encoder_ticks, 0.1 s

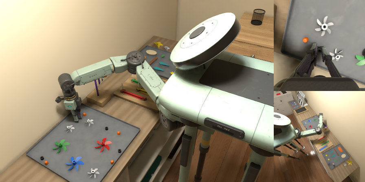R joints 33 106 -93 92 -74 87 31, 755 126 36, 0 0 -100, -46 89 0, 13. Torso joints 619. Base. Camera -98 742 1041, 44 -62 -65, -84 -54 -5
2429,3255,991,3099,1204,3033,2397,13,619,0,0,2048

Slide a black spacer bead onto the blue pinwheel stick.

2497,3266,1029,3170,1217,3048,2406,0,618,0,0,2048
